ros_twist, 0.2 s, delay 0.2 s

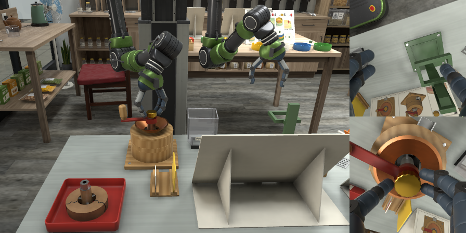R 458 -57 921, 0 0 -100, -52 86 0, 36, tips 0 -28 146, 12 24 146, -12 25 146. L 364 381 999, 0 -1 -100, 40 92 -1, 92, tips 0 55 146, 12 -54 147, -12 -54 147. Base. Camera 1419 -36 1356, -90 6 -43, 6 100 1

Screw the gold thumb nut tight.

right_twist: {linear: {x: -0.001, y: 0.000, z: 0.002}, angular: {x: 0.00, y: 0.01, z: 0.08}}
right_gripper: {position: 0.042}
right_thumb: {thumb_x: 0.000, thumb_y: 0.000, thumb_z: 0.000}
right_index: {index_x: 0.000, index_y: 0.000, index_z: 0.000}
right_middle: {middle_x: 0.000, middle_y: 0.000, middle_z: 0.000}
left_twist: {linear: {x: 0.000, y: 0.000, z: 0.000}, angular: {x: 0.00, y: 0.00, z: 0.00}}
left_gripper: {position: 0.092}
left_thumb: {thumb_x: 0.000, thumb_y: 0.000, thumb_z: 0.000}
left_index: {index_x: 0.000, index_y: 0.000, index_z: 0.000}
left_middle: {middle_x: 0.000, middle_y: 0.000, middle_z: 0.000}
cmd_vel: {linear: {x: 0.000, y: 0.000}, angular: {z: 0.00}}
